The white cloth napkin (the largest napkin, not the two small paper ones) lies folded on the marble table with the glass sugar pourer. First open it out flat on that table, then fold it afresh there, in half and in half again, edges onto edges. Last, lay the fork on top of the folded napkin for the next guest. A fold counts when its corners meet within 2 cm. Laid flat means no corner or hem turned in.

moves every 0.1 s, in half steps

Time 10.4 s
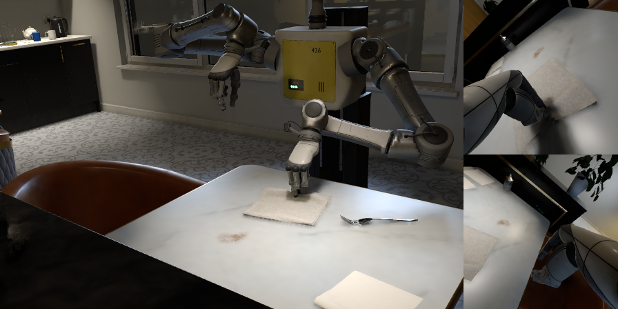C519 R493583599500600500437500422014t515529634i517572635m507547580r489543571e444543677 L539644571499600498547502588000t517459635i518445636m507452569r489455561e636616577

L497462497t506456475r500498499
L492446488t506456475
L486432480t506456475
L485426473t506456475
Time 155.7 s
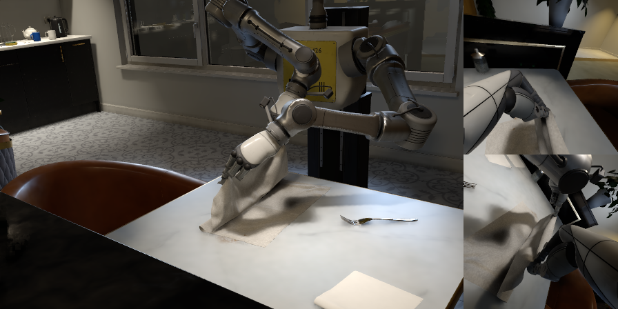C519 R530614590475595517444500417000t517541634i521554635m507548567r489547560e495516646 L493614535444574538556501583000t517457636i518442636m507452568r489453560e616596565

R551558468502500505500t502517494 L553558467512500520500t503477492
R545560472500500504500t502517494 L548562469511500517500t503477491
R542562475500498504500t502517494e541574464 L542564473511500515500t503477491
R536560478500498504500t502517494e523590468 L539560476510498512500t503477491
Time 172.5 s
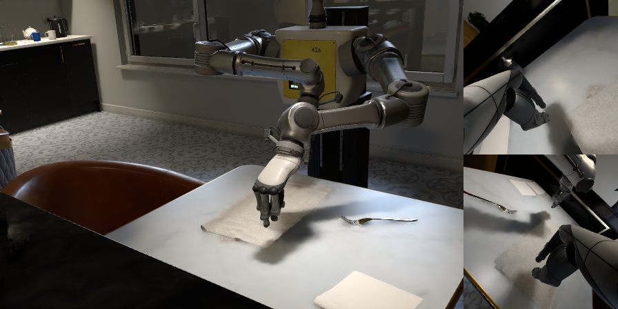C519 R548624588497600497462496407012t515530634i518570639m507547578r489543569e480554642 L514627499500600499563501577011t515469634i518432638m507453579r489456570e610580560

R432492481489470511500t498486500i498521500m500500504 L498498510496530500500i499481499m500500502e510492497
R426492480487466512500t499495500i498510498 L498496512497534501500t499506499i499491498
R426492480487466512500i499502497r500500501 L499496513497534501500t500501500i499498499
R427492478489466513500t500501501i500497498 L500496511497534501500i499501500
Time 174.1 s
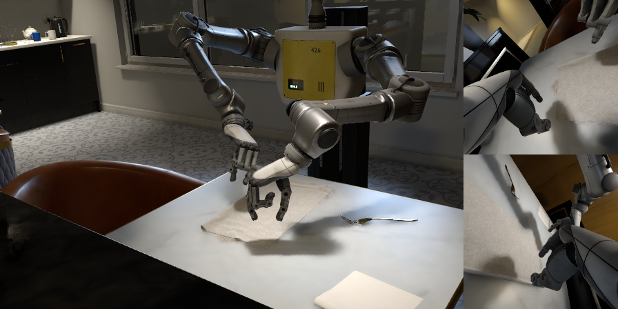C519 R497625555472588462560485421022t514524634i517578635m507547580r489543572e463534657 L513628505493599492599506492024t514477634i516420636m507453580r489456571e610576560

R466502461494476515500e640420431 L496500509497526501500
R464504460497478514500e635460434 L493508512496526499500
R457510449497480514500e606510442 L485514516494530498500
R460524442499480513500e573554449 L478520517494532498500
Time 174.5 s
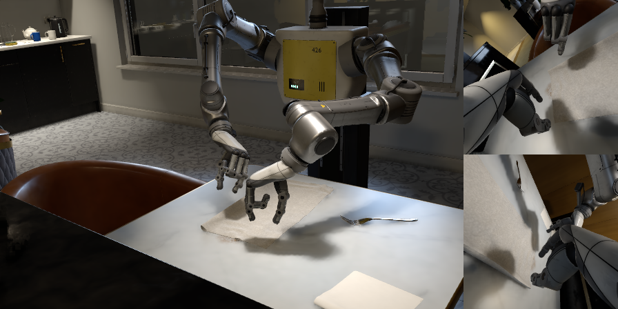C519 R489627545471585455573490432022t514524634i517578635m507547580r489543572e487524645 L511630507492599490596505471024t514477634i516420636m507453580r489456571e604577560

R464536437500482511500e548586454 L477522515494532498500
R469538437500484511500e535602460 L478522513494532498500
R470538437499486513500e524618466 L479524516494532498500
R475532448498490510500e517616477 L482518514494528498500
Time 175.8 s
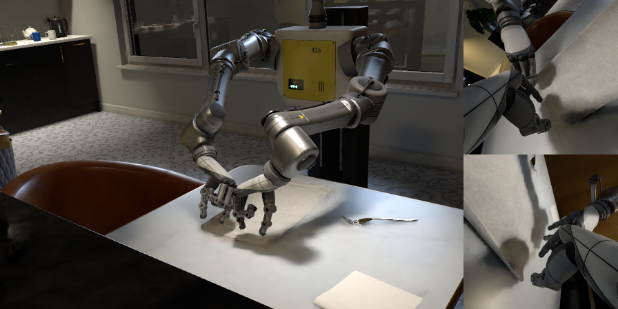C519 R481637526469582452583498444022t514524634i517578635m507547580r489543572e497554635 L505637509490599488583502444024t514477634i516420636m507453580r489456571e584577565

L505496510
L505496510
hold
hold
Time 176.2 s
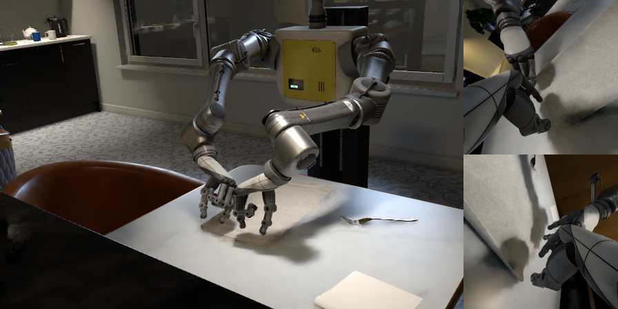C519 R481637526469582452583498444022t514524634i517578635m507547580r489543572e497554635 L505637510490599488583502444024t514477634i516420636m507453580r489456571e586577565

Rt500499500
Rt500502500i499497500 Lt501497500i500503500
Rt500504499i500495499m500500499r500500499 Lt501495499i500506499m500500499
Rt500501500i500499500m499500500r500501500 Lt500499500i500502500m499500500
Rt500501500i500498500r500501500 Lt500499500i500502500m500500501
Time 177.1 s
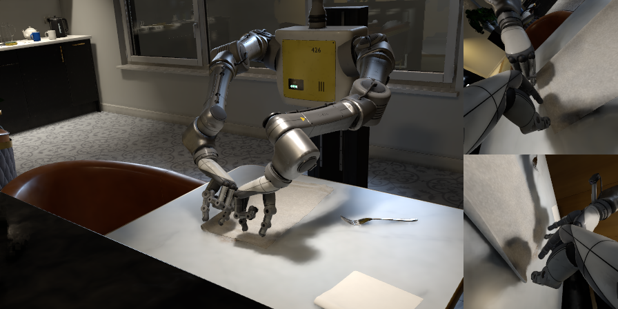C519 R481640527469582452583498444018t515526634i516574635m507547580r489543571e496555635 L505639510490599488583502444019t515474635i516424636m507453580r489456571e586578565

R505522508t500499500 L503522508
R503518508 L503518508m499500500
R500512506 L502514507
R500510506 L502512507
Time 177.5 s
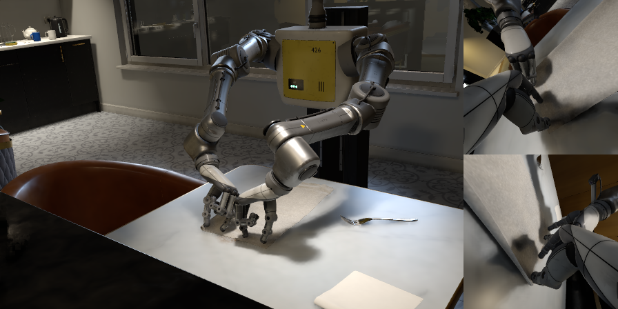C519 R482644527469582452583498444019t515526634i516575636m506547580r489543571e496559635 L505644510490599488582502443020t514474634i516423636m506453580r489456571e585581565

R500508506 L502508507
R500506506 L502504505
L502504505
R500500504
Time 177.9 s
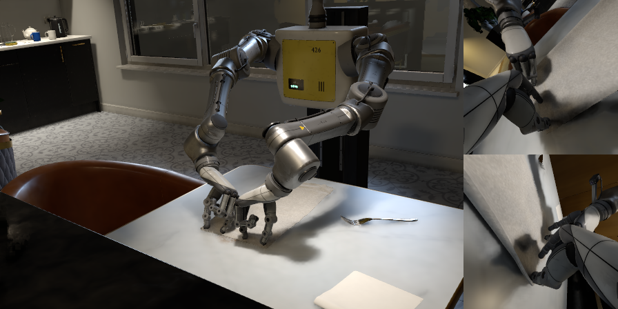C519 R482645527469582451583498444019t515526634i516575636m506547580r489543571e497560635 L505645510490599488583502444020t514474634i516423636m506453580r489456571e584581566

Li500501500
Li500502500
hold
Li500502499
R500500504 Lt500500499
R500502504i500500499
hold
R500504504 Lt500499500
Lt501492499i501507499m500500498r500500498
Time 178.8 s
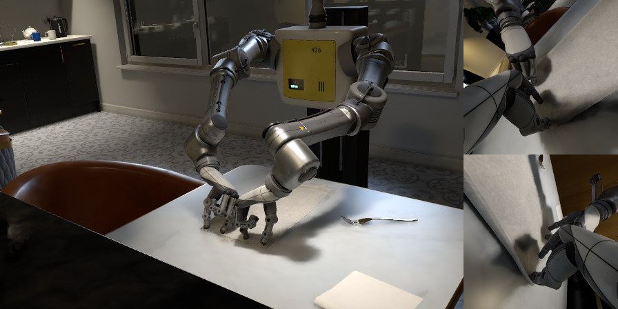C519 R482645527469582451583498444019t515526634i516575635m506547580r489543571e497561635 L505645510490599488583501444019t515474633i516425635m506453580r489456571e584581566

Ri500500501 Lt501485497i502514497m500500496r500500497
Rt500504499i500498500m500500499 Lt501482496i502517496r500500497
Rt501511498i501491498m500500497r500500497 Lt500488497m500500497r500500497
R503502503t501518496i502484496m500500496e495516502 L500498506t500491498i501508498m500500497r500500497
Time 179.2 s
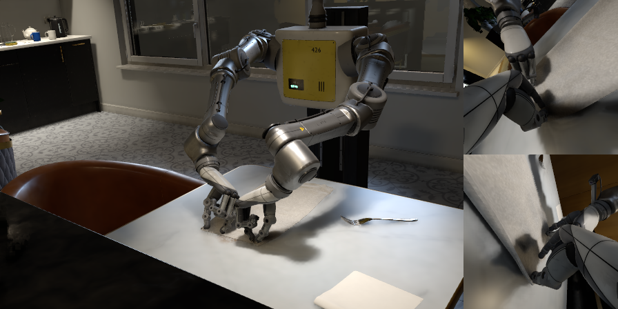C519 R481645527469582451583498444016t515527634i516573635m506547579r489543570e497561635 L505645510490599488583502444000t518458630i519441631m507453576r489456568e584581566

R505502504t502520495i503483496r500500497 L499498508t500493498i501506498m500500497r500500497
R507502503t501517496i501488497m500500497r500500497 L497498507t500492498i501507498m500500497r500499497
R508502501t500511497i500493498m500500497r500500497 L496498509t500492498i501508498m500500497r500499497
R508500501t500509497i501494498m500500497r500500497 L496498509t500491497i501509497m500500497r500499497
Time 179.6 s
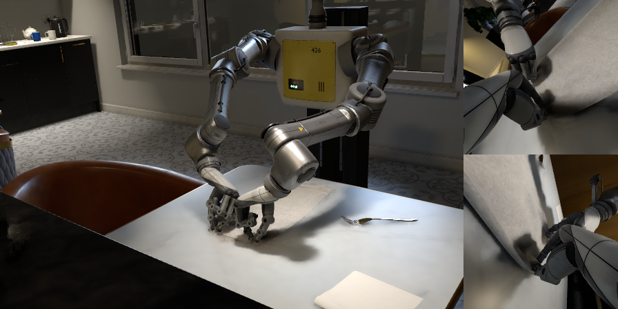C519 R482645527469582451583499444000t517542631i518559632m507547574r489544566e496561635 L504645511490599488583502444000t518457631i519442632m507453572r489455564e584582566

R506500502t500510497i501493498m500500497r500501497 L496498509t500490497i501510497m500500497r500499497
R506500500t500511497i501492498m500500497r500501497 L496498509t500489497i501510496m500499498
R506500500t500511496m500500497r500501497 L496500509t500488496i501511496m500499498r500499498
Rt501512496i502491497m500500497r500501498e500520500 L497500507t501488496i502511496m500499499r500499499
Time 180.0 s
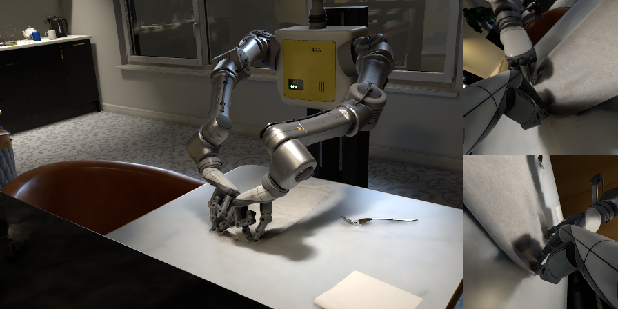C519 R483645526469582452583498444000t517542632i518558633m507547571r489545562e497562635 L504645512490599488583502444000t517457632i518442633m507452569r489454561e584582566

R506502502t501513496i502490496m500501498r500501498 L497500507t500487496m500499499
Rt501514496m500501498r500502499 Lt501487495i502512495
Rt501514495i501489496m500501499 Lt501487495i502513495
Rt501514495m500501499 Lt501486495
Rt501514495 Lt501486495
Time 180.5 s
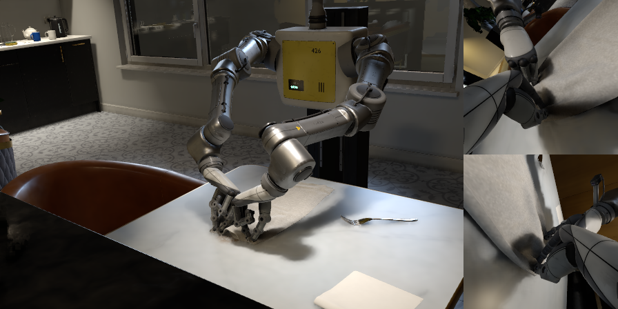C519 R484645526469582451583499444000t517543633i518558633m507549568r489547560e497562635 L503645512490599488583502444000t517457633i518442634m507451568r489454560e583582566

Rt501515495i502488495 Lt501486495
Rt501515494 Lt501486495
Rt501515494 Lt501486495i503514495
Rt501515494 Lt501486495
Rt501515494 Lt501485495i502514494
Rt501515494 Lt501484494i501515493
Rt501515494 L502500505t501484494
R500498504t501515494 L502498507t501484494
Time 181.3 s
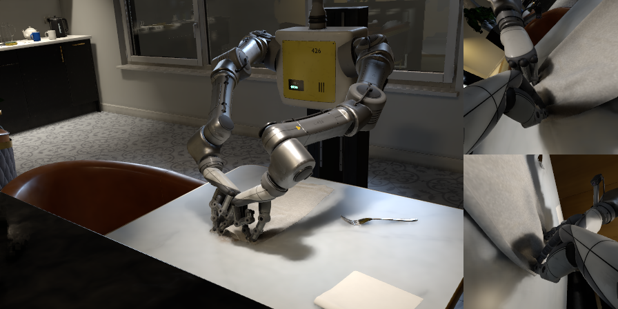C519 R484645526469582451583499444000t517543633i518558633m507549568r489547560e497562635 L503645512490599488583502444000t517457633i518443634m507451568r489454560e583582566

R500494504t501515494 L502494505t501484494i503514494e487490501
R500486504t501515494 L502486505t501484494
R500476506t501514495 L502476505t501484494
R501468509t500509497i501494498 L506468507t501484494
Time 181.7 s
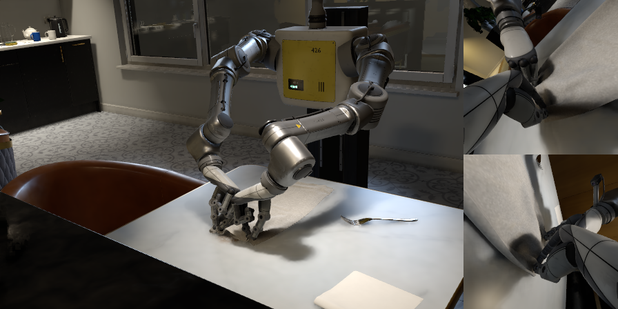C519 R484643526469582452583498444000t517543633i518558633m507549568r489547560e496559635 L503643512490599488583502444000t517457633i519443634m507451568r489454560e585580565

R500462511t500504499i500498500 L506462507t501484494i501515494
R500456511t500505499 L508456507t501484494
R499454513t500505499 L508454507t501484494
R500464511t500505499i501496499 L506462507t502483494
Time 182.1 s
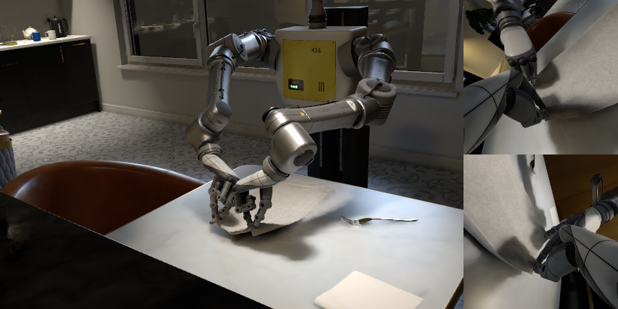C519 R484635527469582451583498444000t517543633i518559634m507549567r489547560e494549636 L504635512490599488583501444000t517457633i518443634m507451568r489454560e590578563

R499476508t500505499 L504476506t502483494
R500488506t500505498i501495498 L502488505t502483493i503515493
Rt500506498 L500494504t502483493i503516493
Rt500506498 Lt502483493
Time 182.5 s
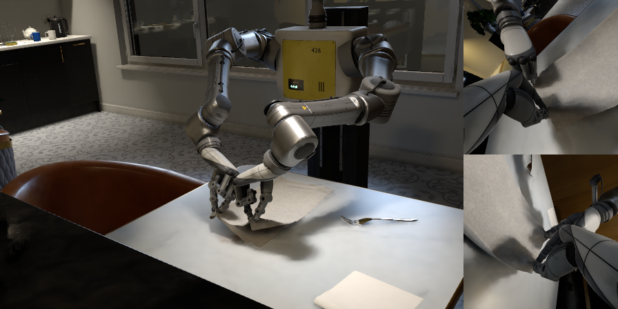C519 R484632528469582451583498444000t517544633i518559634m507549567r489547560e494546637 L505632513490599488583502444000t517457633i518443634m507451568r489454560e591577563

Rt500506498 Lt501483493
Rt500506498 Lt502483493
Rt500505498 Lt502483493
Rt500505498 L500498504t502483493
Rt500506498 L501498503t502483493
Rt500506499 Lt502483493
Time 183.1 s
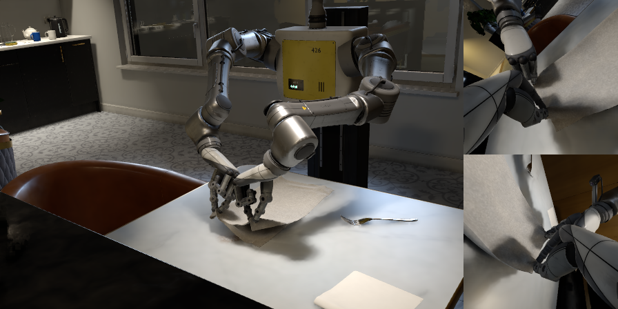C519 R484632528469582451583498444000t517544633i518559634m507549568r489547560e494546637 L505632512490599488583502444000t517457633i518443634m507451568r489454560e591577563

Rt500506499 Lt502483493
Rt500505498 Lt502483493
Rt500505498 Lt502483493
R500498504t500505498 L500498504t502483493
R499504504497500497500t500505498 L499504504t502483493
R497512503492498493500t500505498 L495512502t502483493
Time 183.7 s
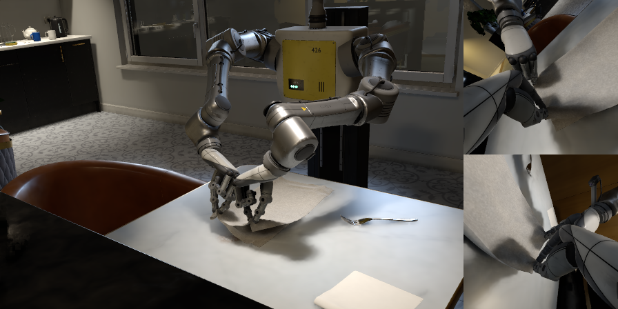C519 R484633528470582450583496444000t518544633i518560634m507549568r489547560e494547637 L505633512490599488583502444000t517457633i518443634m507451568r489454560e590577563

R491524501485496488500t500505498 L491522501t502483493
R487532499482496485500t500505499 L487530499t502483493
R489534500482496485500t500508498i501493498 L487532499t502483493
R491530501485496488500t500510497i501491497 L493528502t502483493
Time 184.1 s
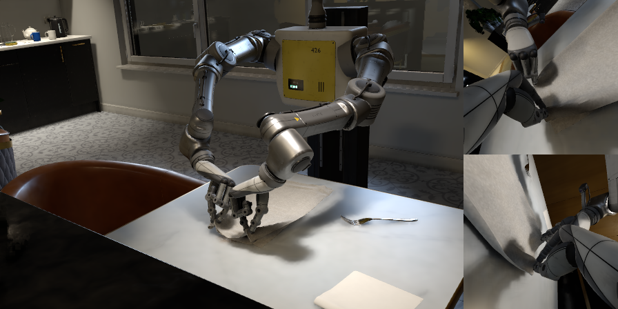C519 R482640526480578441583482448000t518544633i518560634m507549568r489547560e485557639 L502640511490599488583502444000t517457633i518443634m507451568r489454560e583578566

R495524502488496491500t501511496i502488496 L497524503t502483493
R497520503490498492500t500510497i501490497 L498520506t502483493
R497514503491498495500t500506498i500494498 L497514507t502483493
R498510506t500506498 L501508509t502483493
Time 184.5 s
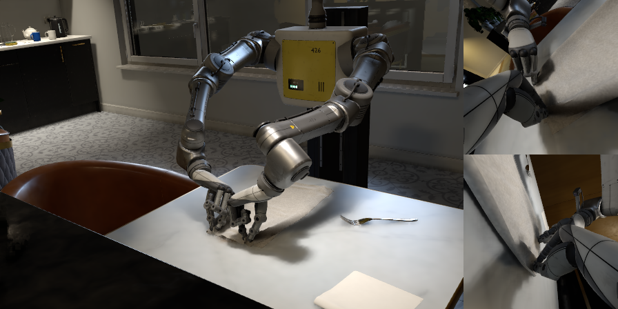C519 R481644525484575436583476451000t517544634i518559635m507549568r489547560e483566641 L501644510489599488582502443000t517457633i518443634m507451568r489454560e575578569

R500502506496500499500t500507498i501494498 L502502511t502483493
Rt500507498 Lt502483493
Rt500507498 Lt502483493
Rt500507498 L503496508t502483493
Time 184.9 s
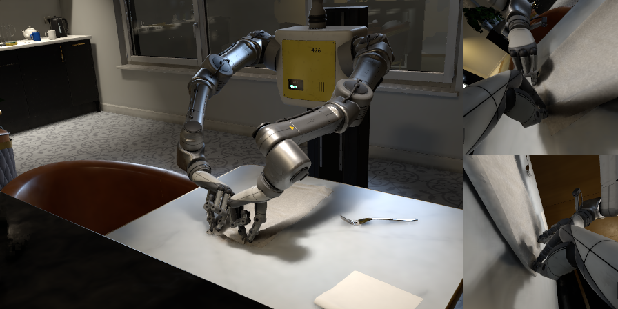C519 R481644526484575435583475451000t517544634i518559635m507549568r489547560e482567641 L501645511490599488583502444000t517457633i518443634m507451568r489454560e575579569

Rt500507498i501493498 Lt502483493
Rt500507498 Lt502483493
Lt502483493
Rt500508497 Lt502483493
Rt500508497 Lt502483493
R502496505t500508497 Lt502483493
Rt500508497 Lt502483493
Rt500508497 Lt502483493
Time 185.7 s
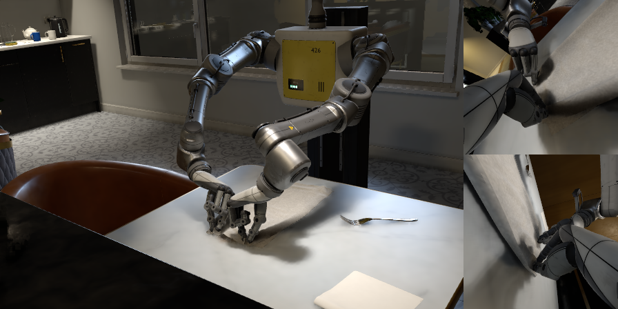C519 R482644526484575435583475451000t517543634i518559635m507549568r489547560e482567641 L501645510490599488583502444000t517457633i518443634m507451568r489454560e574578569

Rt501508498i501493498 Lt502483493
Rt501508498 Lt502483493
Rt501508497 Lt501484494i502515494
Rt501509497i501492497 L505496508t500495498i501504498m500501503r500501503
Rt501509497 L506496507t498511501i499487501m500501504r500501507e470488512
Rt501509497 L509496505t496520501i498478501m500500508r500503510e468486511
Rt501509497 L508496507t496522501i498477501m500501506e477492509
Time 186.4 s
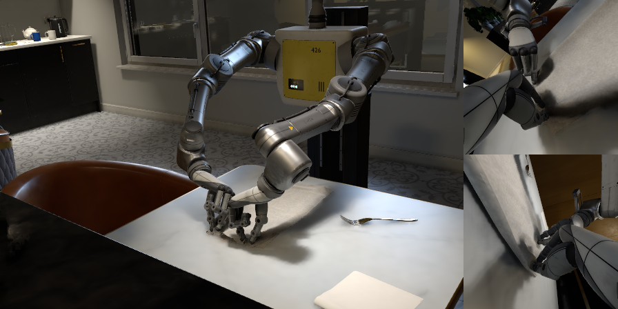C519 R482644526484575435583475451000t517543634i518559635m507549568r489547560e482567641 L501645510489599488582502443007t516466634i517432635m507452573r489456567e571576571

Rt501509497 L510496506t497518500i499483500m500500503r500501504e492500503
Rt501509497 L510496506t498512499i500492500m500500502e497504503
Rt501509497 L510496508t499506499i500499500m500500504e501508498
Rt501509497 L510496508t500498500i500500501e504510500
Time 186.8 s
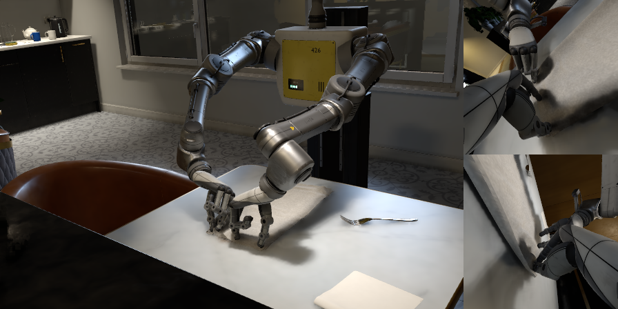C519 R482644526484575435583475451000t517543634i518559635m507549568r489547560e482567641 L502645509490599488583502444033t513484633i516416635m507453578r489457571e571577571

Rt501509497e517512489 L512496509t501487500i500507500m500500502r500500499e500510500
Rt501509497 L512496509t502480498i502514498m500500497r500500497e496508500
Rt501509497 L510496508t502478496i502519496e493506502
Rt501509497 Lt501485497m500500497r500500497e496504500
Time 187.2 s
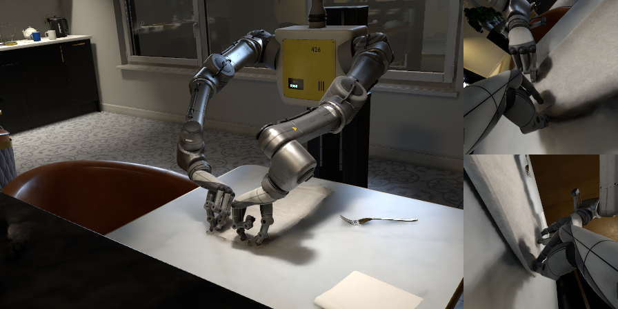C519 R482644526484575435583475451000t517543634i518559635m507549568r489547560e483567641 L503645509489599488582502444007t516465632i518430634m507453577r489456569e571578571

Rt501509497 L505488510t498511502i498493502m500501500r500500499e500504496
Rt501509497 L503478508t497518503i498486503m500501504r500500504e511504494
Rt501509497 L505472510m500501503r500500504e524512488
Rt501509497 L505470510t499507501m500500502e525510486
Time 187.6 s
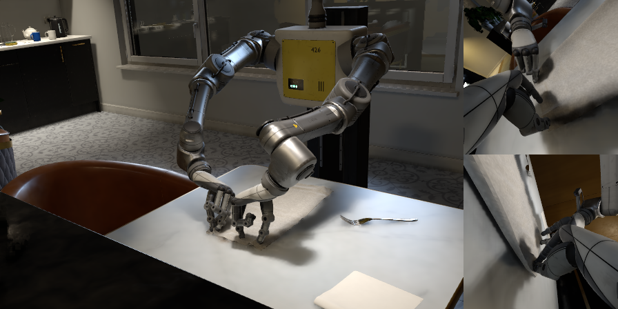C519 R482644526484575435583475451000t517543634i518559635m507549568r489547560e483567641 L503642508490599488583501444022t514476634i516422635m507454579r489457571e575579569

Rt501509497 L505472510m500499501
Rt501509497 L505482510
Rt501509497
Rt501509497
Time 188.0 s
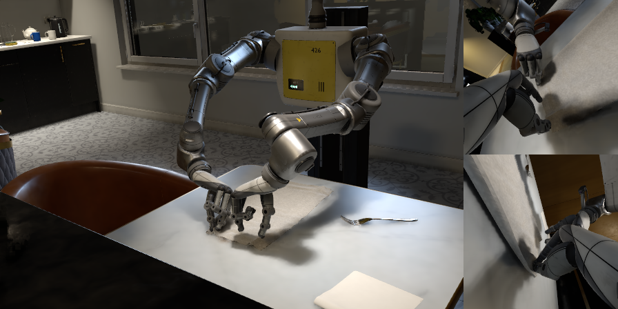C519 R482644526484575435583475451000t517543634i518559635m507549568r489547560e483567641 L504639509490599488583501444026t514479634i516420635m507453580r489456571e580581568

Rt501509497
Rt501509497 L502496507
Rt501509497
Rt501509497
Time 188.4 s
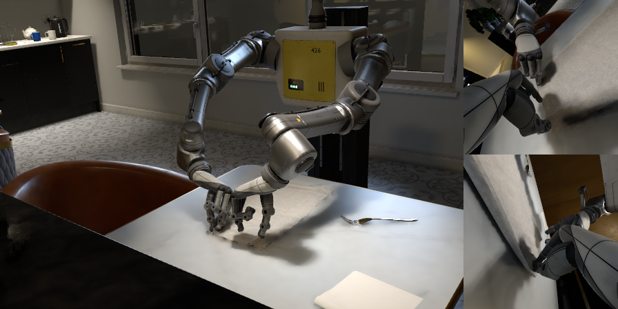C519 R482644526484575435583475451000t517543634i518559635m507549568r489547560e483567641 L504639509490599488583502444025t514478634i516420635m507453580r489456571e579581568

Rt501509497
Rt501509497 Lt500498500
Rt501509497 Li500501500
Rt501509497 Lt501492499i501507499m500500499r500500499
Rt501509497 Lt500498500i500502500m499500500r500500501
Rt501509497 Lt500495499i500504499r500501500
Rt501509497 L503500510t500502500i500499500m500500501r500500501
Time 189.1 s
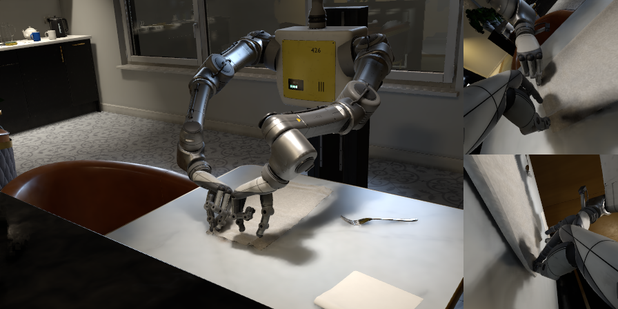C519 R482644526484575435583475451000t517543634i518559635m507549568r489547560e483567641 L503639509490599488583502444018t515473634i517424635m506453580r489457572e579581568

Rt501509497 L506508513
Rt501509497 L507516515
Rt501509497 L507520515
Rt501509497 L504520512
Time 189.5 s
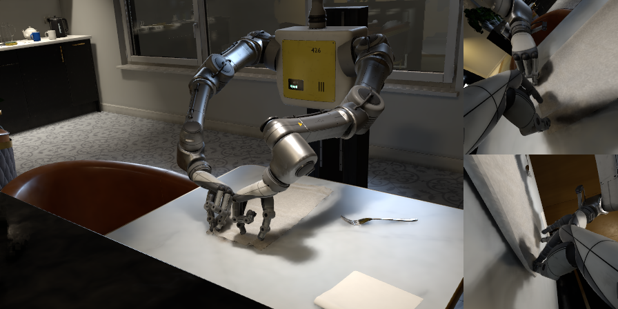C519 R482644526484575435583475451000t517543634i518559635m507549568r489547560e483567641 L504642510490599488583502444020t514475634i517423635m507453580r489457572e582584567

Rt501509497 L503518510r500500499
Rt501509497 L502512507
Rt501509497 L500506506
Rt501509497 L502504507t500498500i500501500
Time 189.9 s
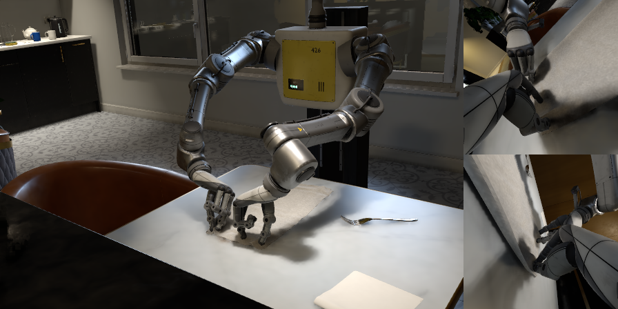C519 R482644526484575435583475451000t517543634i518559635m507549568r489547560e483567641 L504645511490599488583502444020t514475634i517423635m507453580r489457571e581585568

Rt501509497 Lt500492499i500507499m500500498r500500498
Rt501509497 L502504505t501485497i501513497m500500496r500500497
Rt501509497 Lt501483496i501514497r500500497
Rt501509497 Lt501489498i501506499m500500497r500500497
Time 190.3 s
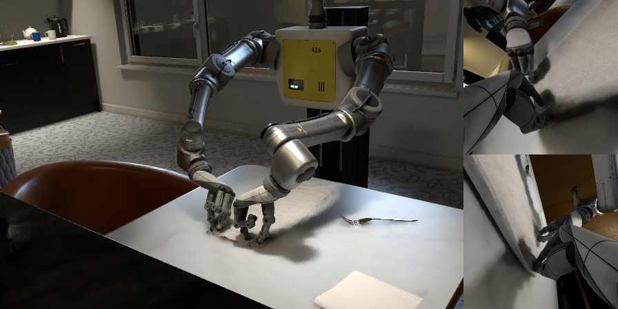C519 R482644526484575435583475451000t517543634i518559635m507549568r489547560e483567641 L504645510490599487583501444004t516464632i518435632m507453577r489457568e581585568

Rt501509497 Lt498509503i498491503m500500504r500500503
Rt501509497 L501500509t498509503i498492503
Rt501509497 L501504509t499504503i499497503
Rt501509497 L501506509t500499501i500502501
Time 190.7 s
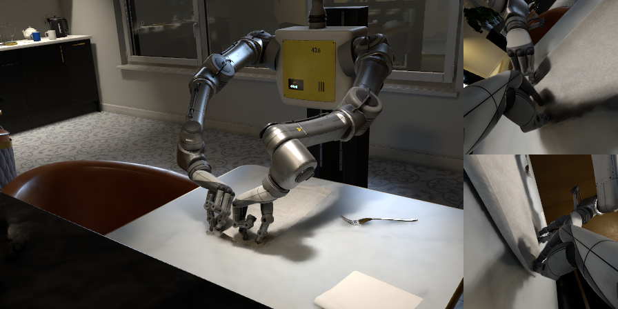C519 R482644526484575435583475451000t517543634i518559635m507549568r489547560e483567641 L504645511490599488583502444007t516466633i516431635m507454580r489457571e581585568

Rt501509497 L501508509t500498501i500503500
Rt501509497 L499508508t501496500i501506500
Rt501509497 L498508510
Rt501509497 Lt501495500i501505500
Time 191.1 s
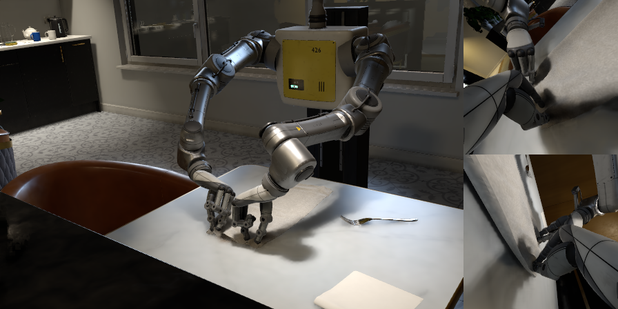C519 R482644526484575435583475451000t517543634i518559635m507549568r489547560e483567641 L503645511490599487583501444004t516466635i517436636m507453580r489457571e581585568

Rt501509497 L498510510t501494500i501506500
Rt501509497 Lt501493500i500506500
Rt501509497 L498510510t501492499i500506499
Rt501509497 L498512510t502490499i501506499
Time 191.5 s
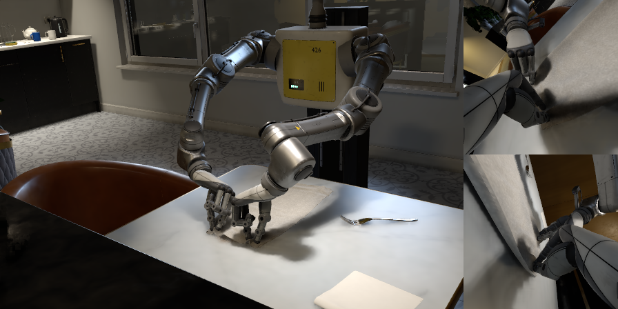C519 R482644526484575435583475451000t517543634i518559635m507549568r489547560e483567641 L503644511490599487583501444001t516465636i518443636m507453580r489457571e580585568

Rt501509497 L496512509t502489499i501505499
Rt501509497 Lt502488498
Rt501509497 L498512510t502487498i500502499
Rt501509497 Lt502486496i501505498m500500499
